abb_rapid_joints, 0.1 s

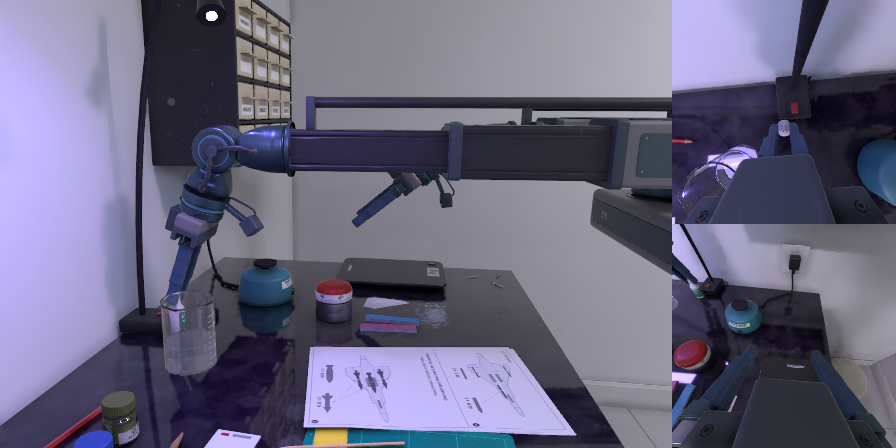R joints -10 13 13 -12 -41 16, 654 -94 139, 77 0 -64, 0 -100 0, 80. L joints 3 181 195 2 -70 -4, 909 211 69, 35 -2 -94, -1 -100 2, 16. Torso joints 554. Camera 559 912 339, 14 -97 -21, -99 -15 1
T_ROB_R: MoveAbsJ [-10.2,13.4,13.4,-11.7,-41.0,15.6], vmax, fine, tool0;
T_ROB_R: g_MoveTo 80.0;
T_ROB_L: MoveAbsJ [3.3,181.1,195.2,2.3,-69.7,-3.9], vmax, fine, tool0;
T_ROB_L: g_MoveTo 15.5;
Set_torso [553.6];

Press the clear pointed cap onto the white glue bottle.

T_ROB_R: MoveAbsJ [-10.2,13.2,13.2,-11.8,-40.8,15.7], vmax, fine, tool0;
T_ROB_L: MoveAbsJ [3.3,181.0,195.1,2.3,-69.6,-3.9], vmax, fine, tool0;
T_ROB_L: g_MoveTo 9.6;
Set_torso [550.7];
